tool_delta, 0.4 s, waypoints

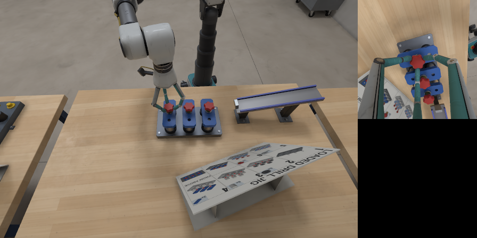R -59 541 414, 0 100 0, 70 0 71, 37, tips 0 -25 198, 22 12 199, -21 13 199. Base. Camera 679, -2 84 54, 100 3 0

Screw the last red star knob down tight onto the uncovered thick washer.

R501500499500500624485t500522493i472483489m528482488 B500500500
